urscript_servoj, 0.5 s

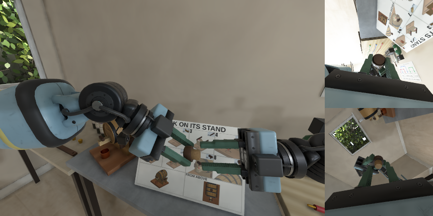R joints -35 111 71 131 -11 19 41, 421 -98 304, 20 97 -15, -37 -7 -93, 37. L joints 134 31 -82 110 -66 50 138, 436 -55 300, 4 -78 -63, 83 -32 45, 35. Torso joints 389. Base. Camera 214 0 493, 94 0 -34, 0 -100 0
servoj([-0.6052, 1.9376, 1.2336, 2.2887, -0.1885, 0.3341, 0.7083]) # right
rq_move(170) # right
servoj([2.3375, 0.5429, -1.4239, 1.9193, -1.1507, 0.8694, 2.4027]) # left
rq_move(175) # left
set_torso([0.389])
set_base([0.000, 0.000, 0.0000])

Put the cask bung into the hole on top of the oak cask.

servoj([-0.5506, 1.7681, 1.1852, 2.2980, -0.2210, 0.4916, 0.7100]) # right
servoj([2.3274, 0.6237, -1.3950, 1.8686, -1.2006, 0.9502, 2.1323]) # left
rq_move(198) # left
set_base([0.000, 0.000, -0.0001])
